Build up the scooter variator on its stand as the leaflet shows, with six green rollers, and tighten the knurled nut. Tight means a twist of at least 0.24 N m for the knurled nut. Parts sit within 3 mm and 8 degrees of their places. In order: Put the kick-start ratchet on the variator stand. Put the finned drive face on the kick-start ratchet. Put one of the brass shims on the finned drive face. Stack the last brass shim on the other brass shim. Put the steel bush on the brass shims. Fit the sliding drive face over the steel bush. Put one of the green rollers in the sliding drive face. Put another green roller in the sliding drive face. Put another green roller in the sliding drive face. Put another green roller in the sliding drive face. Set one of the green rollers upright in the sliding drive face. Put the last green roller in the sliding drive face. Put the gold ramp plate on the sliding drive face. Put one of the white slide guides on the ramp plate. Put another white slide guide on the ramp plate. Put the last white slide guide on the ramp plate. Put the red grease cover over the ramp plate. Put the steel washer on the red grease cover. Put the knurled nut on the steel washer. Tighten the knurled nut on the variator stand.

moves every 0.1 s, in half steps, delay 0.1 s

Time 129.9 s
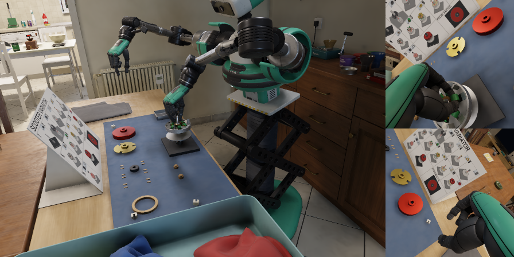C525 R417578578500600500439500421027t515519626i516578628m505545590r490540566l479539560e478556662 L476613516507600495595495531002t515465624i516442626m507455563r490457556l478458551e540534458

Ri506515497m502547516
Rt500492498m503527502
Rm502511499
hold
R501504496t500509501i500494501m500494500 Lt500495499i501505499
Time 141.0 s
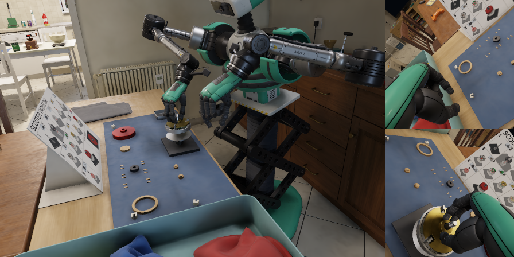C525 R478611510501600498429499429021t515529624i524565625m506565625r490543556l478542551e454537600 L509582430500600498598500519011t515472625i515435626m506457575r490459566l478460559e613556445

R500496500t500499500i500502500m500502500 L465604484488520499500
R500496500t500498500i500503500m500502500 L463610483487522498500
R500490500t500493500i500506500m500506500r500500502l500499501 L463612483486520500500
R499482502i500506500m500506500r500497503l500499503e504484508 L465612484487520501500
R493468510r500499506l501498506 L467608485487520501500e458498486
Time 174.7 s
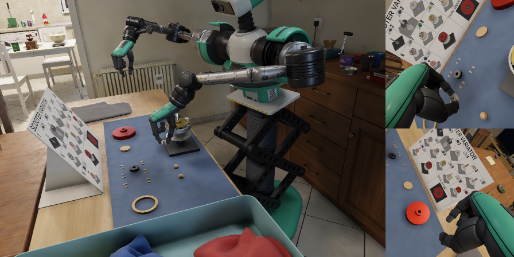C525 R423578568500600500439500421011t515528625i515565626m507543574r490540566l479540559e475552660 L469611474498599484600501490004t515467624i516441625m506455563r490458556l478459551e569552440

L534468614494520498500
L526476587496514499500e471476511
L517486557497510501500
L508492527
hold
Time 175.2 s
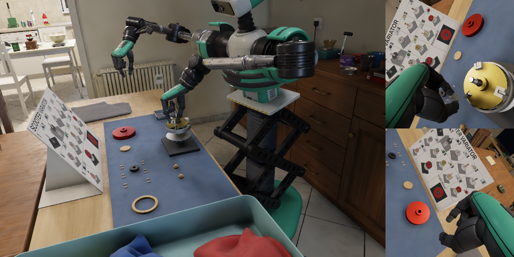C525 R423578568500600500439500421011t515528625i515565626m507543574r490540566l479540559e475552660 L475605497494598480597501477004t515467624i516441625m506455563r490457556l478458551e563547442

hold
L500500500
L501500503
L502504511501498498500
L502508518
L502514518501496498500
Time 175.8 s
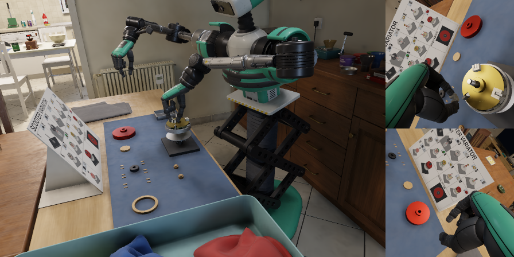C525 R423578568500600500439500421011t515528625i515565626m507543574r490540566l479540559e475552660 L476606498495598480597500477004t515467624i516441625m506455563r490457556l478458551e562547442

L503516514
L500514507
L499510502
L497508498
L498506496
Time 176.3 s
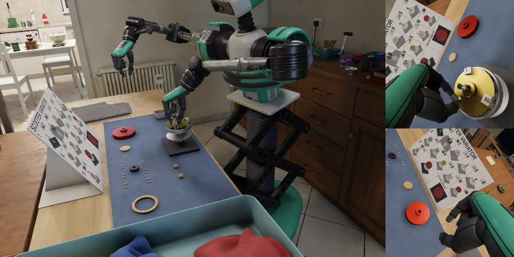C525 R423578568500600500439500421011t515528625i515565626m507543574r490540566l479540559e475552660 L476609501496598481598500479004t515467624i516441625m506455563r490457556l478458551e559548443

L499508497
L501510498
L501510498
L501508498
hold
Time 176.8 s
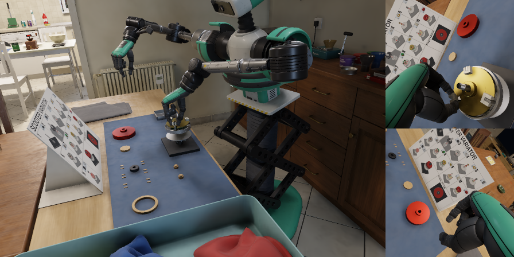C525 R423578568500600500439500421011t515528625i515565626m507543574r490540566l479540559e475552660 L476610501496598481598500479004t515467624i516441625m506455563r490457556l478458551e559549443

hold
L500500500
hold
hold
hold
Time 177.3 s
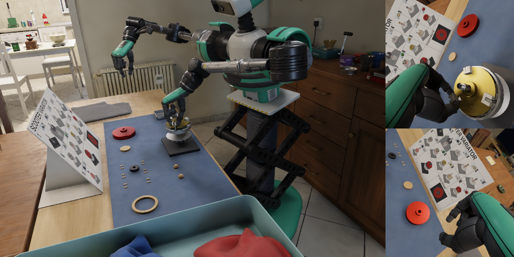C525 R423578568500600500439500421011t515528625i515565626m507543574r490540566l479540559e475552660 L475610501496598481598500479004t515467624i516441625m506455563r490457556l478458551e559549443

hold
Li501509497
Lt501495499i501504499
L503504499t500501500i500499500
L503506499
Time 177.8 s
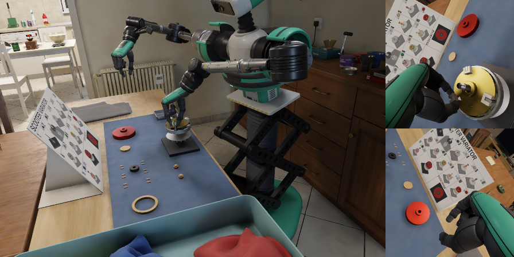C525 R423578568500600500439500421011t515528625i515565626m507543574r490540566l479540559e475552660 L475610501496598481598500479004t515467624i516441625m506455563r490457556l478458551e559549443

Lt500502500i499498500
Lt500502500
Lt500504500i499497500
Li500497500
Li500498500
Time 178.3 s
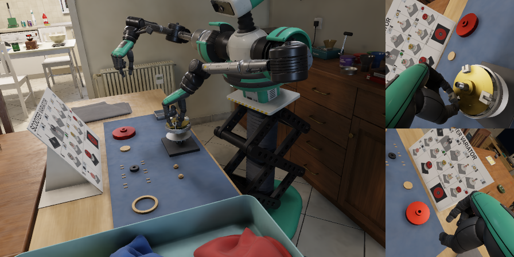C525 R423578568500600500439500421011t515528625i515565626m507543574r490540566l479540559e475552660 L476611501496598481598500479008t515470624i515438625m506455563r490457556l478458551e559549443

hold
hold
L500496500
L500494500
L500494500
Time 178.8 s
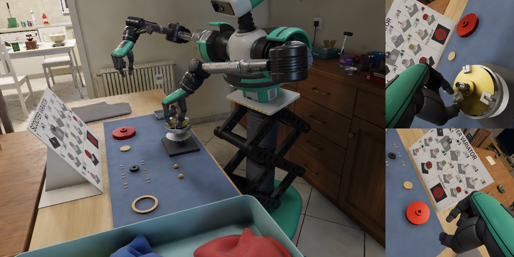C525 R423578568500600500439500421011t515528625i515565626m507543574r490540566l479540559e475552660 L476611501496598481598500479011t515472624i515436625m506455563r490457556l478458551e559549443

Lm500500502r500502502l500501501
Li500499500m500501507r500502506l501502505
Lm500501505r500501505l501501504
Lt501501500i500498500m500501507r500500503l500500504
L502500501498498499500t500501500m500500505r500500502l500501504
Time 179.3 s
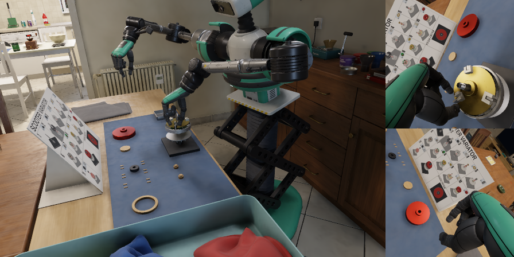C525 R423578568500600500439500421011t515528625i515565626m507543574r490540566l479540559e475552660 L476610501496598481598500479011t515472624i515435625m506456568r490459561l478460555e559549443

L503500502494494501500t500501500m500500505r500500502
L506500509486494503500r500500502l501501503
L506502516478494504500r500500502
L505502521472496505500r500500502
L505502521469498506500r500500502
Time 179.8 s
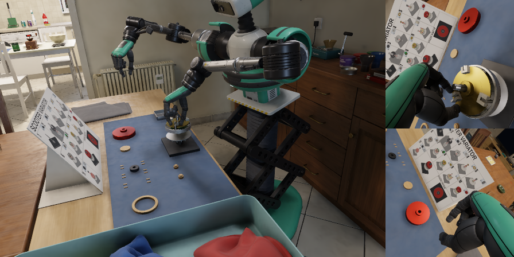C525 R423578568500600500439500421011t515528625i515565626m507543574r490540566l479540559e475552660 L477610502495595469599500484013t515473624i515434625m507456574r490459564l479461559e555547445

L504504515476500503500
L502504511484500502500
hold
hold
Li499500500
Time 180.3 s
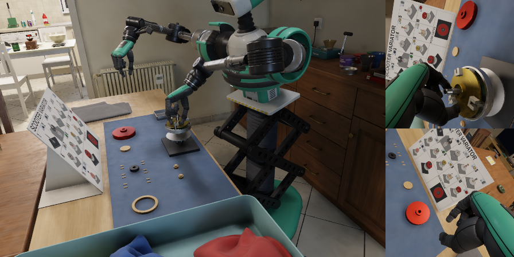C525 R423578568500600500439500421011t515528625i515565626m507543574r490540566l479540559e475552660 L477611505493589455599500484013t515473624i515434625m507456574r490459565l479461559e546545450

Lt500497500i499503500
L501500498t500496500i500504500
Lt500496500i501505500
Lt500496500i501505500
Lt500496500i500505500
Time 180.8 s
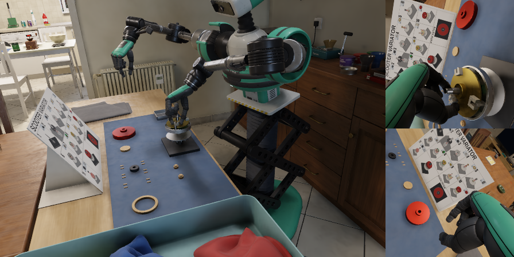C525 R423578568500600500439500421011t515528625i515565626m507543574r490540566l479540559e475552660 L477611505493589455599500484007t515469624i515438625m507456574r490459565l479461559e546545450

Lt500496500i500505500
Lt500499499i500503499
L500498500t501494498i501507497m500500499r500500499l500500499
L500496500t501490497i502510496m500500497r500500497l501500497
L498494499506500499500i501508497
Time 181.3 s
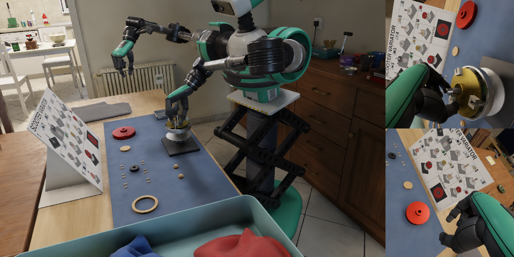C525 R423578568500600500439500421011t515528625i515565626m507543574r490540566l479540559e475552660 L477611505493589455599500484004t515468624i516441625m507456573r490459565l479461559e546545450

L495492497517498497500t501493498i501505498m500500497r500500497l501499497
L493486493529498493500t501495499i501503499m500500497r500500497l500500497e539500478
L489482488540496491500m500500497l500500498
L486482485548496489500i500506499m500500497r500499498l500499498
L485488483555496486500i500505499
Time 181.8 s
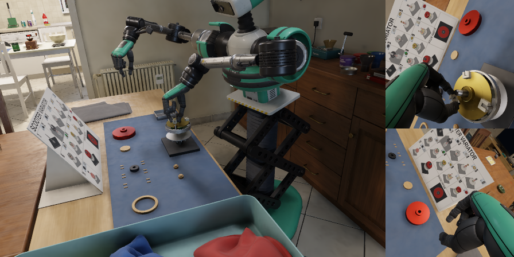C525 R423578568500600500439500421011t515528625i515565626m507543574r490540566l479540559e475552660 L476608504499597477599498486004t515467624i516440625m507456568r490460560l479461554e553546446

L483490482557496488500t500494498i500506498m500500498r500499499
L483492482558496489500t500493498i501507498r500499499l500499499
L482494483558496489500t500494498i501506498m500500498r500499498
L482498483556496489500t501493498i501507498
L484502484556498489500t501494498i501506498
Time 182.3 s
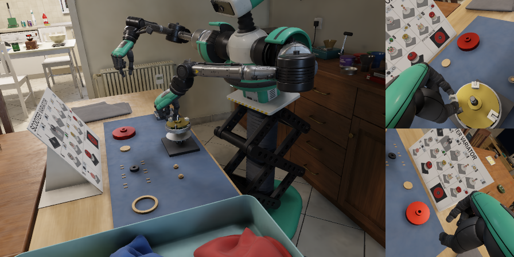C525 R423578568500600500439500421011t515528625i515565626m507543574r490540566l479540559e475552660 L472606501511595529599493486004t515467624i516440625m507456565r490458558l478459553e564555441

L486506485557498490500t501493498i501507498
L486506485557498490500t501492498i502508498m500499499l500500499
L487506487552500491500t501491497i502509497r499499499
L490506491541500494500t501492498i501508498m500499498
L493504496527500496500r500499499l500499499
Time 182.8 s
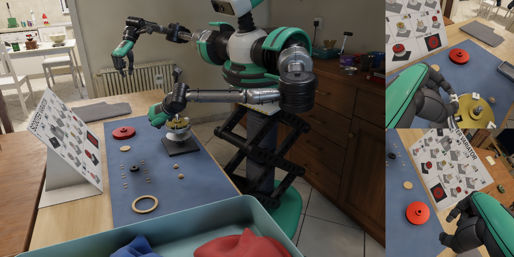C525 R423578568500600500439500421011t515528625i515565626m507543574r490540566l479540559e475552660 L468606499518569570598492483004t515467624i516440625m507455564r490457557l478459552e565568441

L498502499513500499500t500496499i500504499
Lm500501502r500501501l501500501
Lm500501503r500501502l501501502
hold
L503500502t501496499
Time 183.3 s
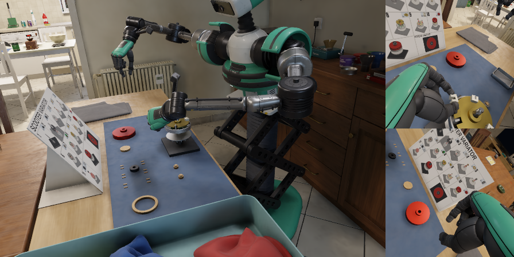C525 R423578568500600500439500421011t515528625i515565626m507543574r490540566l479540559e475552660 L468606499519563575598493482004t515467624i516440626m507456565r490458558l479459553e565572441

L511500502497496501500
L522500503495494504500e530486491
L534500504492492509500
L539504507492492509500
L531506504494494506500
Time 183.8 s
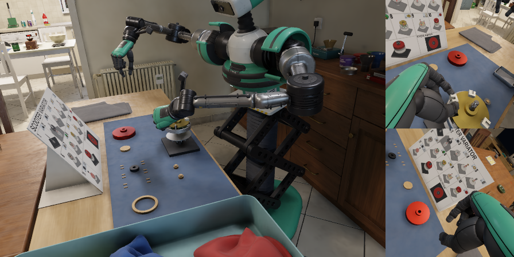C525 R423578568500600500439500421011t515528625i515565626m507543574r490540566l479540559e475552660 L472607500512567573599496487004t515467624i516440626m507456566r490458558l479459553e571570440

L521506502496496502500
L512506501
L504504501
L503502499
hold
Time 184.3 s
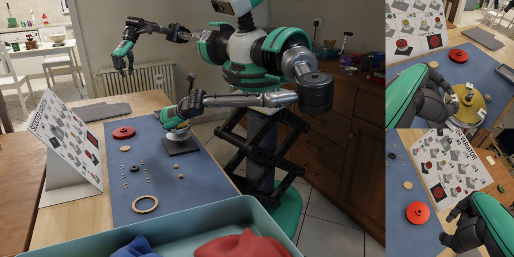C525 R423578568500600500439500421011t515528625i515565626m507543574r490540566l479540559e475552660 L476609500509569572599497490004t515467624i516440626m507456566r490458558l479459553e577569439

hold
L500500500499502502500
L500502500
L500504500501502503500
L500506500
L500506500
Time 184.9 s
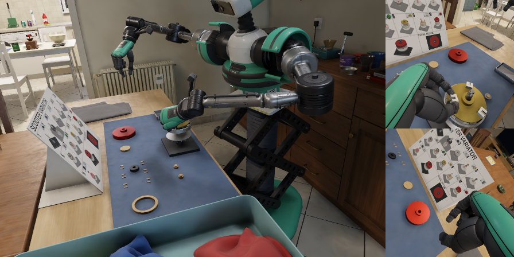C525 R423578568500600500439500421011t515528625i515565626m507543574r490540566l479540559e475552660 L476609500509569572599499488004t515467624i516440626m507456566r490458558l479459553e577570439

hold
L500502500
hold
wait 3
L501500498
L501502496
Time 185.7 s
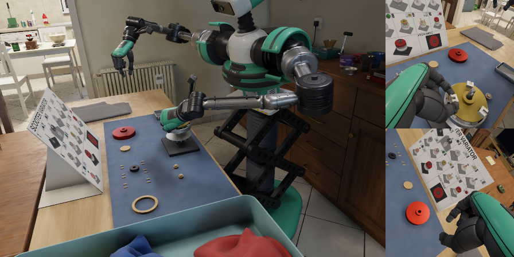C525 R423578568500600500439500421011t515528625i515565626m507543574r490540566l479540559e475552660 L476610500509569572599499488004t515467624i516440626m507456566r490458558l479459553e577570439

hold
L501502498
L500504500
L500504500
L500504500
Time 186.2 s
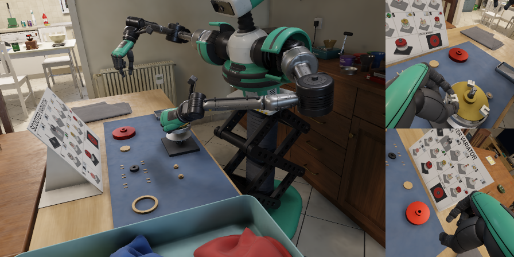C525 R423578568500600500439500421011t515528625i515565626m507543574r490540566l479540559e475552660 L476611499509569572599499488004t515467624i516440626m507456566r490458558l479459553e577571439

hold
hold
hold
Lt499498499i500503499
Lt499500500i500501500
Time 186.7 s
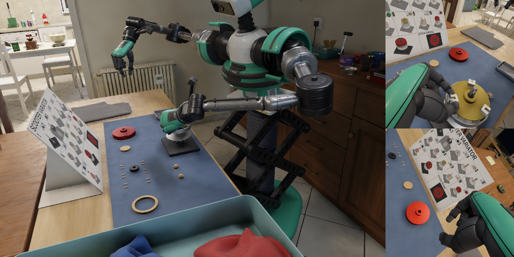C525 R423578568500600500439500421011t515528625i515565626m507543574r490540566l479540559e475552660 L476611499509569572599499488005t515467624i516440626m507456566r490458558l479459553e577571439

Lt500501500i500499500
Lt501501500i500498500
Lt501502500i500497500
Lt500503500i499497500
hold
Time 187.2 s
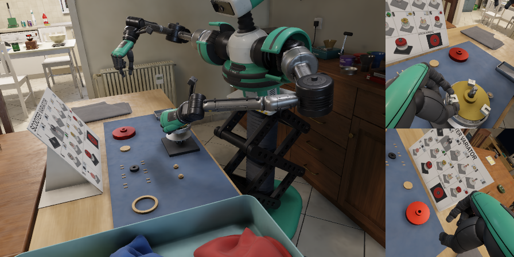C525 R423578568500600500439500421011t515528625i515565626m507543574r490540566l479540559e475552660 L476611499509569572599499488008t516469624i516437626m507456566r490458558l479459553e577571439

hold
L500496500i500499500
L500494500
L500494500
Lt500499500i500499500m500500502r500501502l500501501
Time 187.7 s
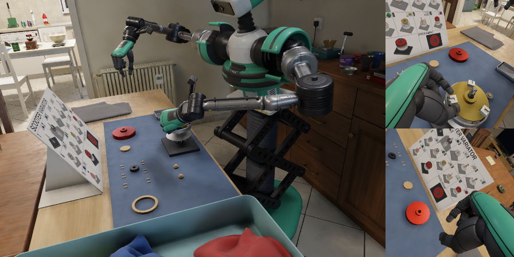C525 R423578568500600500439500421011t515528625i515565626m507543574r490540566l479540559e475552660 L476611499509569572599499488011t515472624i515436626m507456566r490458558l479459553e577571439

Lm500499503r500500503
Lt500500501m499499504r500499503l500501502
Lm499499503r500500503
Rt500499500i500502500 Lt500501500l500500502
Rt499491502i500512502m499501512 Lm500500502r500500502
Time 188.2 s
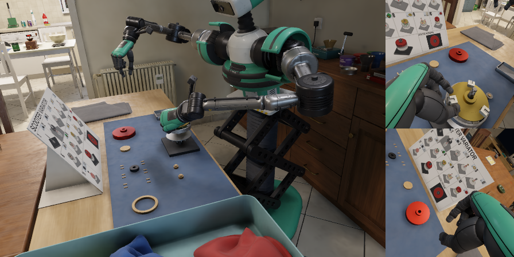C525 R423578568500600500439500421011t515528625i515565626m507543574r490540566l479540559e475552660 L476611499509569572599499488012t515471625i515435626m506455570r490458562l478460555e577571439

Rt499476502i502525502m498513533 Lr500500502l500500502
Rt500466499i506532499m497541546 Lm500500502
Rt501470496i508524497m500559535 Lr500501501l500500502
Ri506516496m502543515 Lm500501501r500501501
Rt500492498i503507498m502524502 Lm500501501
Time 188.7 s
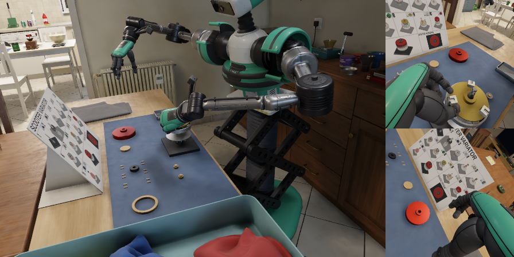C525 R423578568500600500439500421089t515492624i522601626m504591625r490540566l479540559e475552660 L476611499509569572599499488012t515472624i515435626m506455572r490459565l478460558e577571439

Rm501510500 Lr500501501l501500501
Lm500501501
Ll501501501
Rt500501500i500498501m500499500 Lm500500501
R499504497t500506501i500490501m500494500 L502494501
R499512494t500511501i500485501m500488500 L502484501
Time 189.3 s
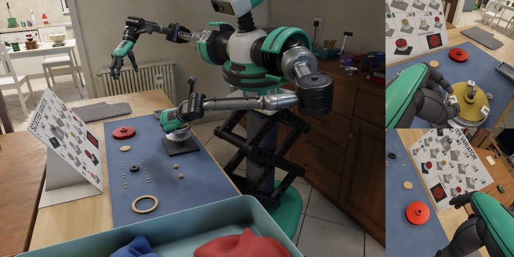C525 R423578568500600500439500421096t515489623i524604625m506606625r490540566l479540559e475552660 L476610499509569572599499488012t515472624i515435626m506456574r490460566l479461560e577571439

R498524489500502500500t500515501i500488500m500488500 L505470489496498499500
R495538482t500514501i500490500m500488500 L512456475492496502500
R492548476500502500500t500513500i500488500m500488500 L527450449482494502500
R493552474t500513500i500488500m500488500 L542448420472490503500e564458498
R493552474499502502500t500511500i500490500m500488500 L553448400466486501500e575458503
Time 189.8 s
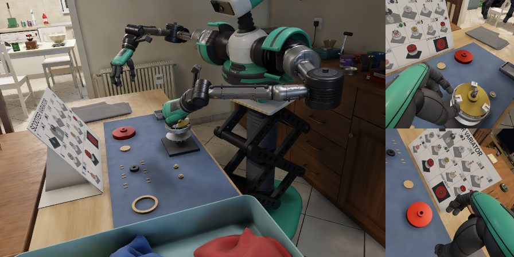C525 R422588563500600500438500422060t515509625i523582626m506586625r490540566l479540559e473552658 L480601491506576565600499492012t515472624i515435626m506456574r490460566l479461560e582566439

R492554476499504502500t500503500i500495500m500495500 L559450390463486501500e578468509
R492554473499504502500t500502500i500497500m500495500 L560452386461486500500e575476514
R492554473t500503500m500496500 L560454386461486498500
R492554473499502502500t500499500m500499500 L560454386459484496500
R492556476500504500500t500505499i500497499m500498499r500500499 L558456385457484495500
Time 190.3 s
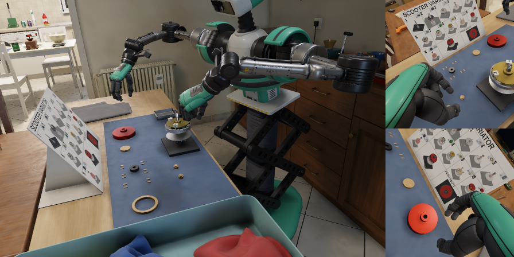C525 R420602556500600500436500423043t515517625i523575626m506575625r490540566l479540559e469550653 L495589461498593535600500507012t515472624i515435626m506456574r490460566l479461560e602558441

R491554474t500502500i500499500m500499500r500499500 L556456388460486495500
R492554473499502502500t500504500i500498500m500498500r500500499 L556460393461486493500
R492554473499502502500t500500501i500501500m501500500r500500501 L545466412468488493500
R493554474499504502500t500499500 L531476436477492494500
R492552476t500499500 L516488465488496497500
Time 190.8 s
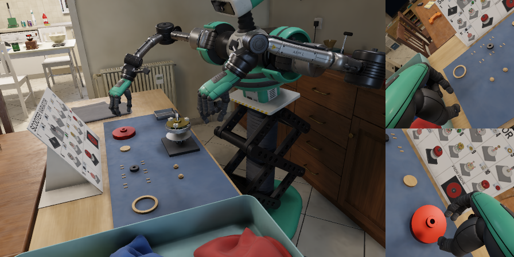C525 R417617549499600500434500425039t515520625i523573625m506574625r490540566l479540559e463550646 L509579433499600504598500520012t515472624i515435626m506456574r490460566l479461560e613557445

R492550476 L507494486
R495540479497502501500e486518478 L501498498498500499500
R497528486e490522486
R497514493500502500500e494514491
hold
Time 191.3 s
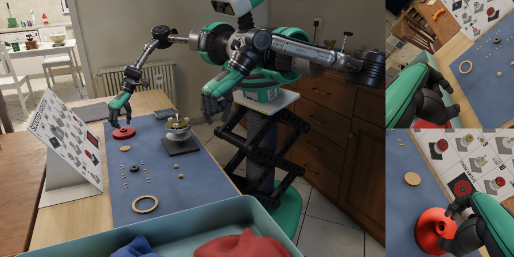C525 R416628544499600499432499426040t515519625i523574625m507575625r490540566l479540559e459553639 L510578430500600500598500521012t515472624i515435626m506456574r490460566l479461560e613557445

hold
hold
hold
R500504500
R500508500
R500510500
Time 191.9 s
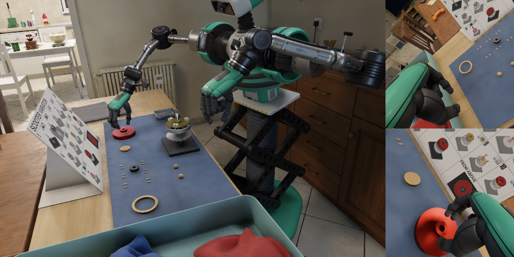C525 R415628544499600499432499427040t515519625i523574625m507575625r490540566l479540559e459554638 L510578430500600500598500521012t515472624i515435626m506456574r490460566l479461560e613557445

R501510498
R501510498
R500510500
R500510500
R500510500
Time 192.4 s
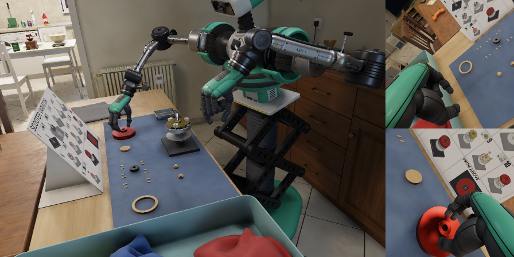C525 R415631543499600499432499427040t515519625i523574625m507575625r490540566l479540559e458555638 L510578430500600500598500521012t515472624i515435626m506456574r490460566l479461560e613557445

R502510501
R502510501
R500500500
hold
hold
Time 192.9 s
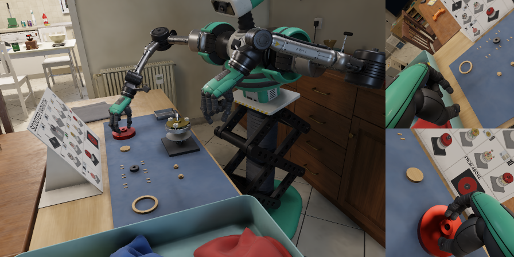C525 R416632543499600500432499427040t515520624i523574625m507575625r490540566l479540559e458555637 L510578430500600500598500521012t515472624i515435626m506456574r490460566l479461560e613557445

hold
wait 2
R499500502t500502499i500499500m499499500
Rt500508499i500494500m499493500
Rt500512500i500489500m500489500
R502500501i500489500m500489500
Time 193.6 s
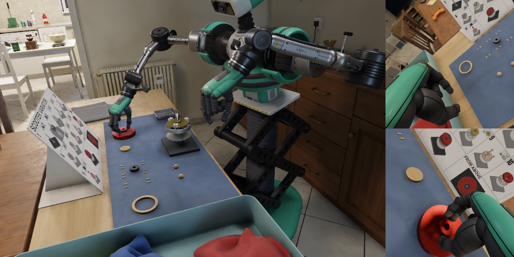C525 R415632543499600499432499427032t515524624i523570625m506570625r490540566l479540559e458555637 L510578430500600500598500521012t515472624i515435626m506456574r490460566l479461560e613557445

Rt500501500i500499500m500499500r500500499
Rt501505498i499500499m500499499r500500498l500500499
Rt501510497i499498499m500497498r500500497l500500497
R500500500i499496499m500496498r500500497
Rt501511498i500493499m500494498r500500497l501501498
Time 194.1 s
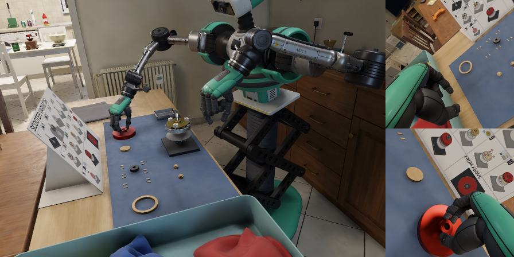C525 R415632544499600499432499427023t515528624i523567625m506566625r490540564l479540557e458555638 L510578430500600500598500521012t515472624i515435626m506456574r490460566l479461560e613557445

R500496500r500500497l501501498
R500490500t501511497m500493498r500500497l501501498
R501480498r500500497l500500498
R513464492
R530450484t501512497r500501497l500500498
